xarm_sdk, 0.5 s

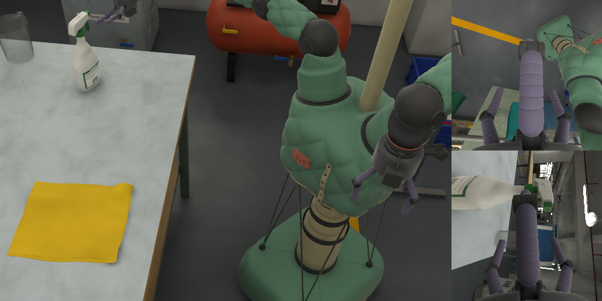R 387 -848 1044, 98 7 -16, 10 50 86, 102. L 370 300 1211, 0 0 -100, 0 -100 0, 102. Camera 1048 569 2027, -46 -50 -73, -77 64 4
right.set_servo_cartesian([386.7, -848.5, 1043.7, 100.5, 29.2, 99.5])
right.set_gripper_position(850)
left.set_servo_cartesian([370.1, 299.6, 1210.8, -179.9, 0.1, 0.0])
left.set_gripper_position(850)

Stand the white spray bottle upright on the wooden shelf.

right.set_servo_cartesian([387.9, -823.0, 1029.6, 101.2, 29.4, 106.4])
left.set_servo_cartesian([370.1, 299.3, 1210.9, -179.9, 0.1, 0.0])
